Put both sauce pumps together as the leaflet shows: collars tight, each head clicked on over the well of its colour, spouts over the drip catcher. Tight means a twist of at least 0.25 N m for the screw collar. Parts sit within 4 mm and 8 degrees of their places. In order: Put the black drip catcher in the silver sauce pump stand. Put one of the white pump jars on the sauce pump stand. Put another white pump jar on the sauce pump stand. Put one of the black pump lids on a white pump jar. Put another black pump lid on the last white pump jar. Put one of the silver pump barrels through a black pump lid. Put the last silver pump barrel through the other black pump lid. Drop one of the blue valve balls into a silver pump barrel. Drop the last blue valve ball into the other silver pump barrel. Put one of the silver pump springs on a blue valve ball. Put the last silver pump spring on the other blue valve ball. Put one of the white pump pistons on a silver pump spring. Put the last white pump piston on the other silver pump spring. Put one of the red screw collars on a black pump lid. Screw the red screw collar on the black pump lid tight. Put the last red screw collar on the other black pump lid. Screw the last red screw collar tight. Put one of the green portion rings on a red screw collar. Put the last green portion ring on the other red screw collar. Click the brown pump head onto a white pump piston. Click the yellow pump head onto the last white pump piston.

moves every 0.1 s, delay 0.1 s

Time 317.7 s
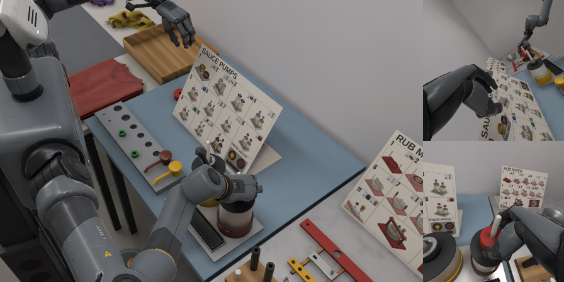C547 R522725418494590543599501511048t517513624i526578625m506578624r486543556e469658313 L481687537526594477428535560034t516479624i526428625m506428625r487460566e367660547

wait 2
Rt500515498i500493499m500494499
Rt500505500i500498500m500498500
Rt500499500i500501500m500501500
Rt500499500i500501500m500501500
Rt500499500i500502500m500502500
Rt500499500i500503500m500503500
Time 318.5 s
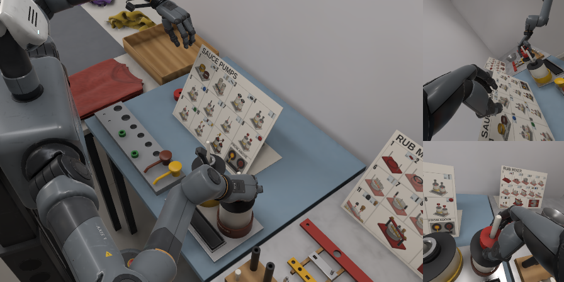C547 R522726418495590543599501510052t516511624i527580625m506580625r486543556e469659313 L481687537526594477428535560034t516479624i526428625m506428625r487460566e367660547

R500501500t500495500i501506500m500506500r500499502
Rt500491500i501510500m500509500r500499505
Ri501508500m500508500r500499505
Rt500497500r500499505
Rr500499505
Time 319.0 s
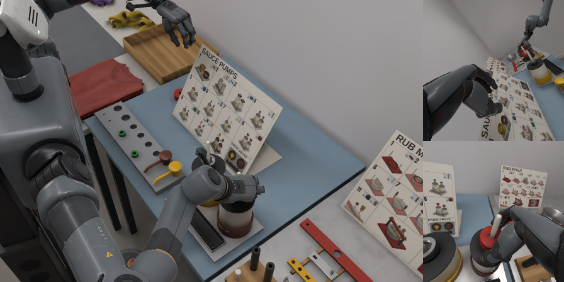C547 R522726418495590543600501510070t516502624i527590625m506589625r487542561e469659313 L481687537526594477428535560034t516479624i526428625m506428625r487460566e367660547

Rr500499504
Rr500499503
hold
hold
R500500500500496500500
R501500500500492500500
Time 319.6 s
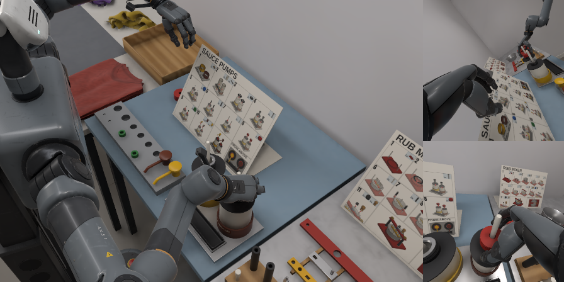C547 R522726418495590543599501511070t516503624i528590625m506590625r487540566e469658313 L481687537526594477428535560034t516479624i526428625m506428625r487460566e367660547

R501500500500487500500
R501500500499484500500
R501499500499482500500
R501500500500482500500
R502500500500482500500
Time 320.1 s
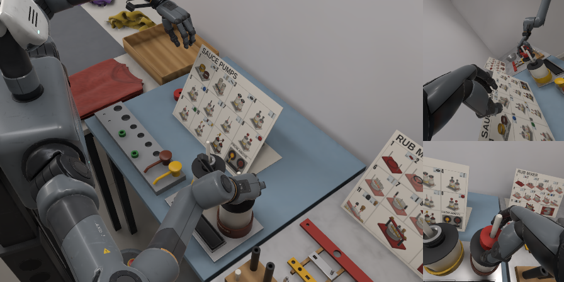C547 R522726417483591539593501537070t516503624i528590625m506590625r487540566e469654313 L481687537526594477428535560034t516479624i526428625m506428625r487460566e367660547

R501500500500482500500
R501499500500482499500
R501500500499482499500
R501500501499482500500
R500499502500482500500e511498508
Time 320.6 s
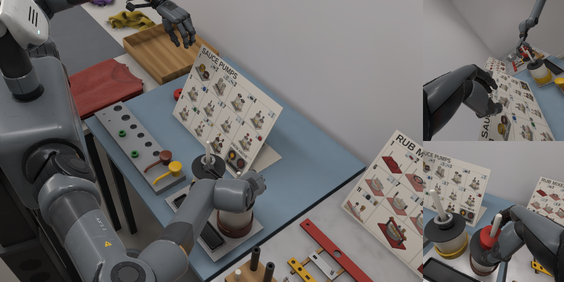C547 R523726417473591532578501563070t516503624i528590625m506590625r487540566e471652315 L481687537526594477428535560034t516479624i526428625m506428625r487460566e367660547

R500499501500481500500
R500500501499481500500
R500500501499482500500
R500499501500482499500
R500499501500481499500
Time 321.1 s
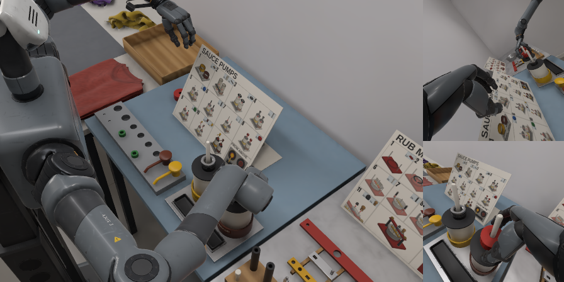C547 R523726417464591520550501587070t516503624i528590625m506590625r487540566e478655320 L481687537526594477428535560034t516479624i526428625m506428625r487460566e367660547

R500500501500482500500
R500500502500482500500
R500500502500482500500
R500499501500482500500
R500499501500482500500
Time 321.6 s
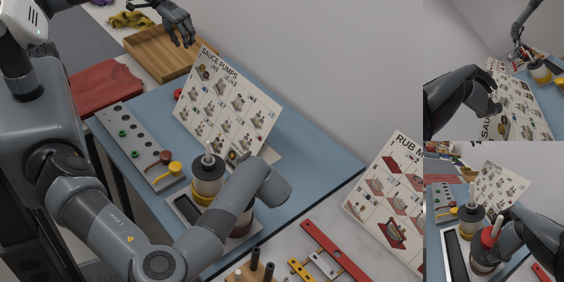C547 R523726418460591508521500598070t516503624i528590625m506590625r487540566e484660325 L481687537526594477428535560034t516479624i526428625m506428625r487460566e367660547

R500500501500482500500e513506515
R500500501500482499500
R500500501500482499500
R499500501499482500500
R500500501500482500500
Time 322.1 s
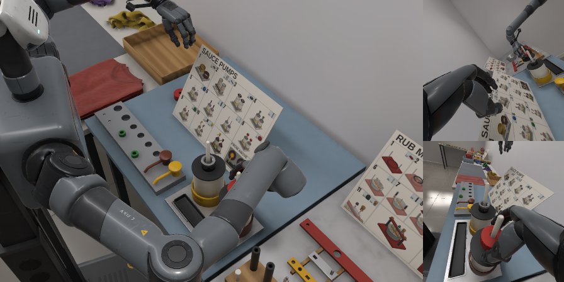C547 R523726417460592494484500599070t516503624i528590625m506590625r487540566e491665334 L481687537526594477428535560034t516479624i526428625m506428625r487460566e367660547

R500500501500482500500
R500500501500482499500
R499500501500482499500
R499500501500482500500
R499500501500483500500
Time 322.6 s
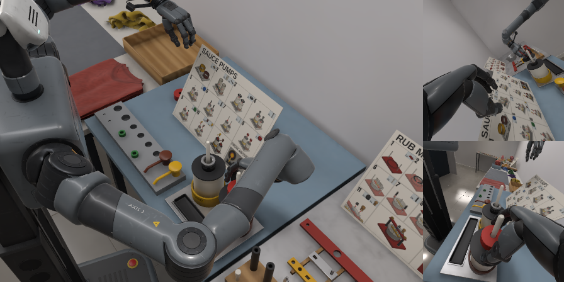C547 R524726418466592481452500588070t516503624i528590625m506590625r487540566e496668344 L481687537526594477428535560034t516479624i526428625m506428625r487460566e367660547

R500500501500485500500
R500500501500488500500e506498513
R500500500500491500500
R499499500500494499500
hold
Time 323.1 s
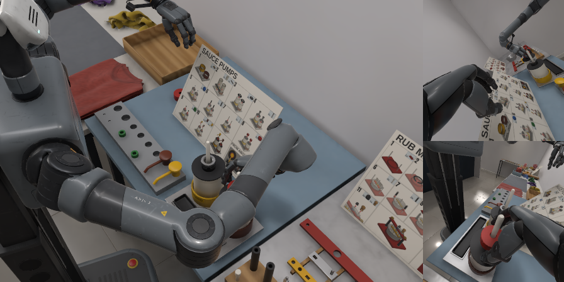C547 R524726418470592475434499575070t516503624i528590625m506590625r487540566e499668349 L481687537526594477428535560034t516479624i526428625m506428625r487460566e367660547

hold
hold
Rt500504500i500497500m500495500
hold
Rt500504500i500497500m500495500
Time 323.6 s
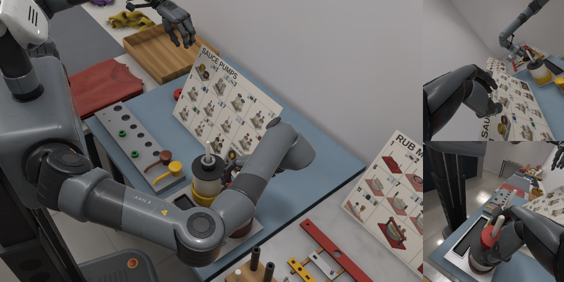C547 R524726418472592474432500574067t516505624i527589625m506588625r487540566e499668349 L481687537526594477428535560034t516479624i526428625m506428625r487460566e367660547

Rt500504500i500497500m500495500
Rt500504500i500497500m500495500
Rt500504500i500496500m500495500
Rt500504500i500496500m500495500
Rt500504500i500496500m500495500
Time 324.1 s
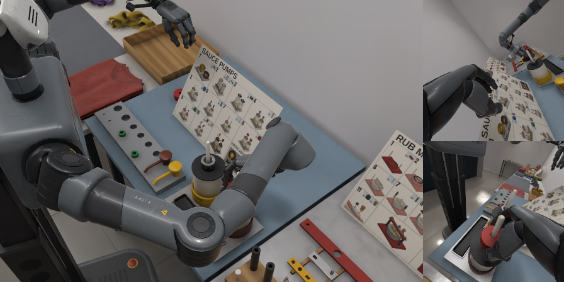C547 R524726418471592474432500574054t517511624i527583625m506580625r487540566e499668349 L481687537526594477428535560034t516479624i526428625m506428625r487460566e367660547

Rt500504500i500496500m500500499
Rt500499500i500495500m500501500
Ri500495500
Rt500501500i500500499
Rt501507499i500497499m500497499r500500499
Rt501514499i500495499m500494499r500500497
Rt501517498i499492499m500492498
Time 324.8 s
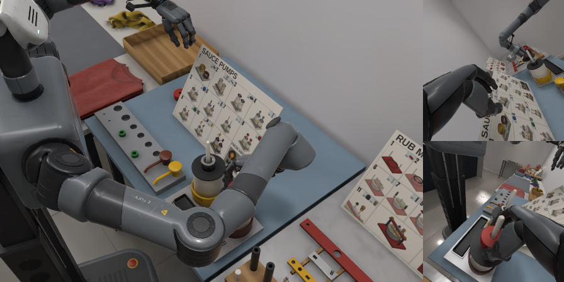C547 R524726418472592474432500574050t517512623i526579624m506580624r487540566e499668349 L481687537526594477428535560034t516479624i526428625m506428625r487460566e367660547

Rr500500497
R500500500500503500500t501516498i499490499m500491498r500500497
R500500500500506500500
R500500500500509500500r500500497
R501500499500512500500
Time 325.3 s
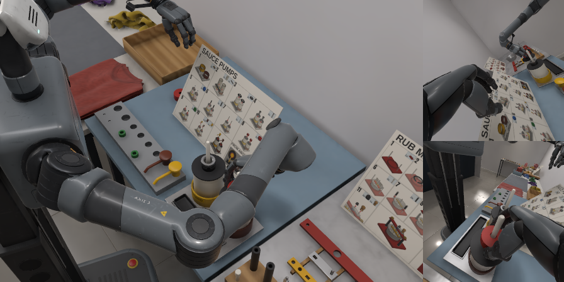C547 R524726418470592476437500577048t516513623i526578624m506579624r487540561e498668347 L481687537526594477428535560034t516479624i526428625m506428625r487460566e367660547

R501501499500514500500m500492499r500501497
R500501500500514500500
R500501499500514500500
R500501499500514500500t502517498r500501499
R501501499500514501500
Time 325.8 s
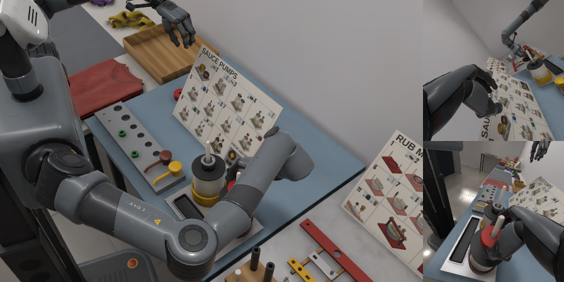C547 R523726418465592483458500591048t516513624i526578624m506578625r487541558e495667340 L481687537526594477428535560034t516479624i526428625m506428625r487460566e367660547

R501501499500514501500
R500501499500514500500
R500501499500514500500
R500501498500514500500
R500501498500514500500e491489486
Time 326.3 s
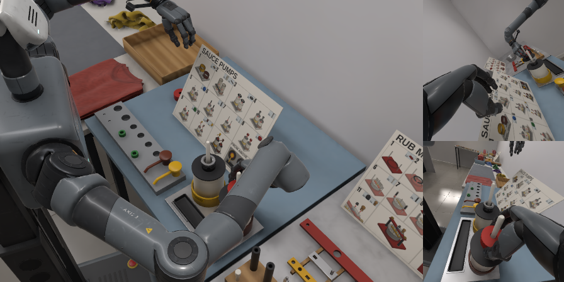C547 R523726418461592493483500598048t516513624i526578624m506578625r487542557e490665333 L481687537526594477428535560034t516479624i526428625m506428625r487460566e367660547

R500501498500514500500
R500501498500514500500
R500501498500515500500
R500501498500514500500
R500501499500514500500
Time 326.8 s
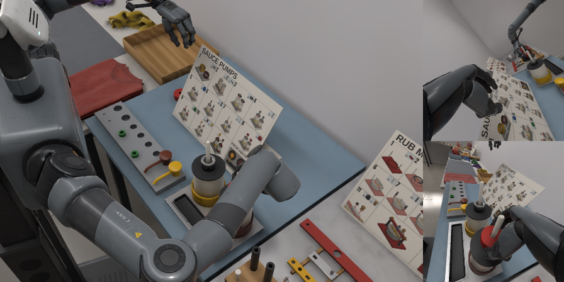C547 R523726417461592502507500600048t516513624i526578624m506578625r487542557e486661328 L481687538526594477428535560034t516479624i526428625m506428625r487460566e367661547

R499502499500514500500
R499501499500514500500
R499501499500514500500
R499501499500514500500
R500501499500514500500
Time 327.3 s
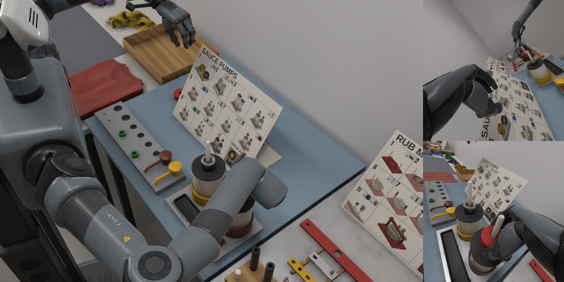C547 R523726417463592513535500594048t516513624i526578624m506578625r487542557e480656321 L481687537526594477428535560034t516479624i526428625m506428625r487460566e367661547

R500501499500514500500
R499501499500514500500
R499501498500514500500
R500502498500514500500
R500501499500514500500
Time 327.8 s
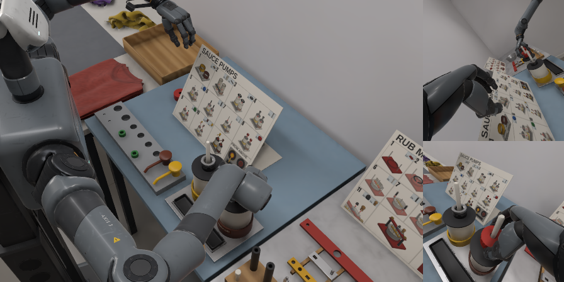C547 R523726417468592522556500583048t516513624i526578624m506578625r487542557e476653319 L481687537526594477428535560034t516479624i526428625m506428625r487460566e367661547

R500501498500514500500
R500501499500514500500
R499501499499514500500
R499501499500514500500
R499501499500515500500
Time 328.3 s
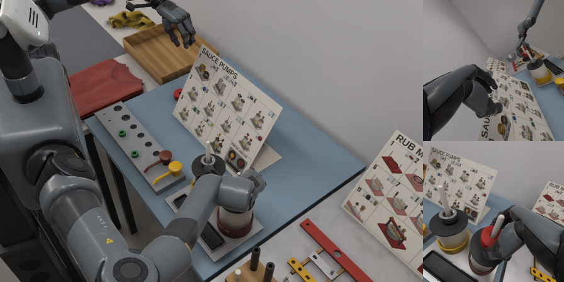C547 R523726417475592529577500564048t516513624i526578624m506578625r487542557e471651315 L481687537526594477428535560034t516479624i526428625m506428625r487460566e367661547

R499501499500515500500
R499501500500514500500
R500501499500514500500
R499501499500514500500
R499501500499514500500
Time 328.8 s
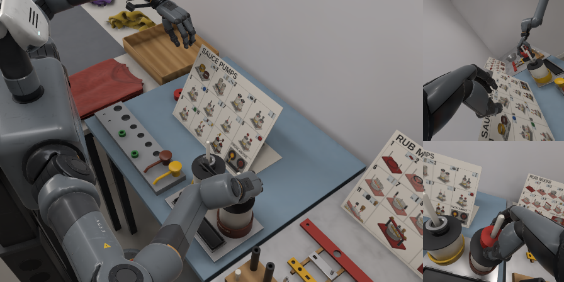C547 R522726417483592535590500544048t516513624i526578624m506578625r487542557e469653314 L481687537526594477428535560034t516479624i526428625m506428625r487460566e367661547

R499501500499514500500
R499501500500514500500
R500501499500515500500
R500501500500515500500
R500501500500514500500
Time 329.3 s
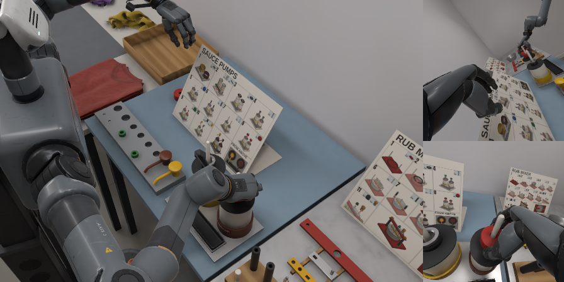C547 R522726417493592538599500517048t516513624i526578624m506578625r487542557e470657314 L481687537526594477428535560034t516479624i526428625m506428625r487460566e367661547

R500501500500514500500
R500501500500514500500e507509506
R500501500499511500500
R500501501499508500500
R500501500500505500500
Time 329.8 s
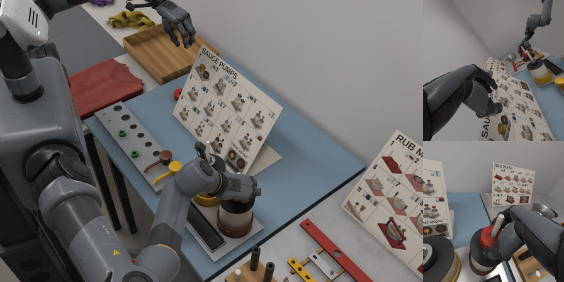C547 R522726418502592539600500495048t516513624i526578624m506578625r487542557e472661315 L481687537526594477428535560034t516479624i526428625m506428625r487460566e367661547

hold
hold
Rt503514498i499493499m500494498r500501499
Rt501505500i500497500m500498500
Rt500499500i500501500m500501500r500499500
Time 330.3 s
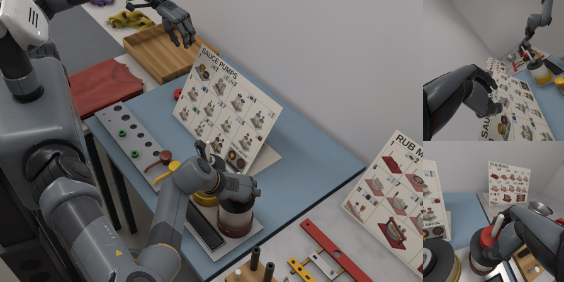C547 R522726418504592539600500491051t516512624i526579625m506579625r487542557e473662316 L481687537526594477428535560034t516479624i526428625m506428625r487460566e367661547

Rt499499500i500501500r500499501
Rt500499500i500502500m500502500
Rt500498500i500502500m500503500
Rt500495500i501505500m500506500r500500501
Rt500491500i501509500m500510500r500499505
Rt500494500i501508500m500508500r500498506
Rr500499506
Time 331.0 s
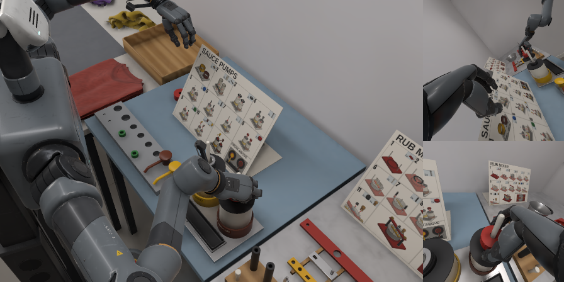C547 R522726418503592539600500491066t516505624i527587625m506588625r487541560e473662316 L481687537526594477428535560034t516479624i526428625m506428625r487460566e367661547

Rm500501500r500500504
Rr500500503
Rt501500500
hold
Rr500500501
hold
R500500500500497500500
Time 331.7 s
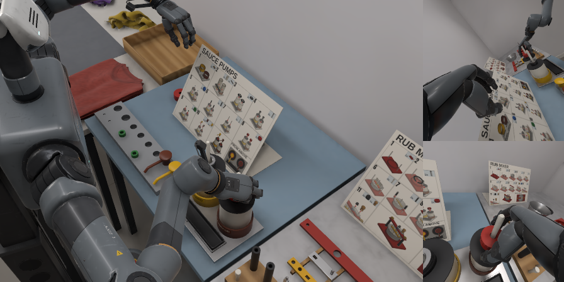C547 R522726418504592539600500491070t517503624i527589625m506590625r487540567e473662316 L481687537526594477428535560034t516479624i526428625m506428625r487460566e367661547

R501500500500493500500
R501500500500488500500
R501500500500484500500
R501500500500482500500
R501499500500482500500
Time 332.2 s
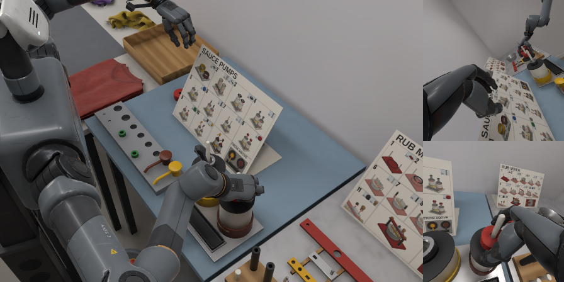C547 R522726418496592538599500511070t517503624i527589625m506590625r487540567e471659315 L481687537526594477428535560034t516479624i526428625m506428625r487460566e367661547

R501499500500483500500
R501499500500483500500
R501500500500483500500
R501500500500483500500
R501500500500482500500
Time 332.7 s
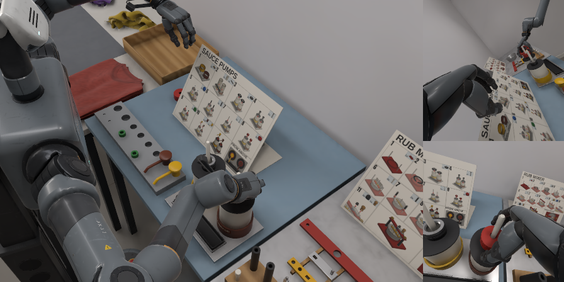C547 R522726417484592535591500542070t517503624i527589625m506590625r487540567e470654314 L481687537526594477428535560034t516479624i526428625m506428625r487460566e367661547

R501500500500482500500
R501499500500483500500
R501500500500483500500
R501500501500482500500
R500500501500482500500e511498508
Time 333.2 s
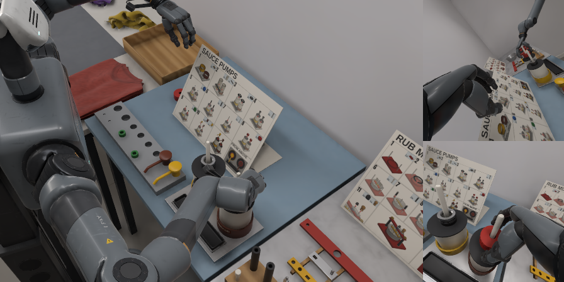C547 R523726417473592527570500571070t517503624i527590625m506590625r487540567e473651317 L481687537526594477428535560034t516479624i526428625m506428625r487460566e367661547

R500499501499482500500
R500500500499482500500
R500500501500482501500
R501499501500482501500
R501499501500483500500
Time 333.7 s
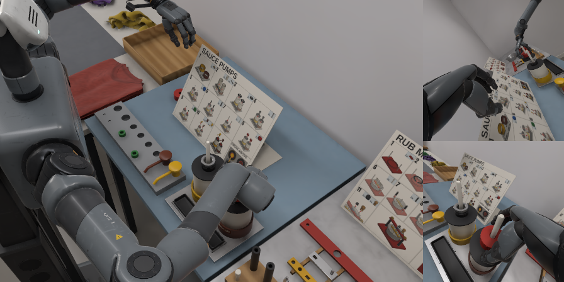C547 R523726417465592517543500590070t517503624i527590625m506590625r487540567e479654321 L481687537526594477428535560034t516479624i526428625m506428625r487460566e367660547

R500500501500483500500
R500500501500482500500
R500500501500482500500
R501500501500482500500
R501500501500483500500
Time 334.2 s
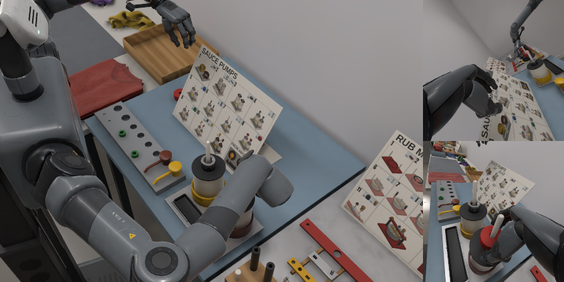C547 R523726417461592505512500599070t517503624i527590625m506590625r487540567e485659327 L481687537526594477428535560034t516479624i526428625m506428625r487460566e367660547

R500500501500483500500e513505515
R499500501500483500500
R500499502500482500500
R500500501499482500500
R500500501499483500500
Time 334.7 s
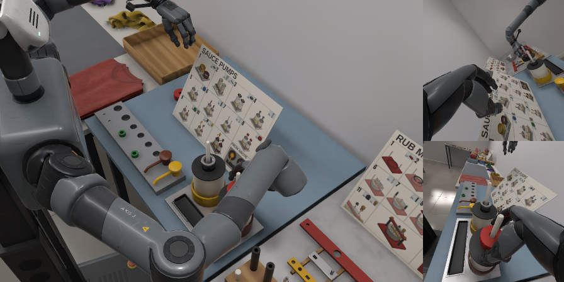C547 R524726417462592492479500598070t517503624i527590625m506590625r487540567e492663335 L481687537526594477428535560034t516479624i526428625m506428625r487460566e367661547

R500499501500483500500
R499499501500482500500
R499500501500482500500
R499500502500483500500
R499499502499483500500
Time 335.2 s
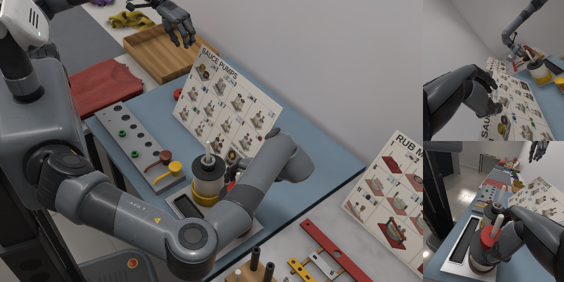C547 R524726418467592481449499586070t517503624i527590625m506590625r487540567e497666344 L481687537526594477428535560034t516479624i526428625m506428625r487460566e367661547

R499500501499485500500
R500500500500488500500
R500500500500492500500
R499499500500495500500e502497505
R499500499500497500500
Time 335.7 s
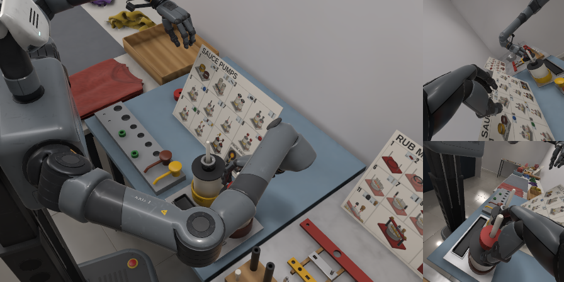C547 R524726418471592474433500575070t517503624i527590625m506590625r487540567e499668349 L481687537526594477428535560034t516479624i526428625m506428625r487460566e367661547

hold
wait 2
Rt500502500i500497500m500498500
Rt500505500i499494500m500495500
hold
Rt500505500i499495500m500495500
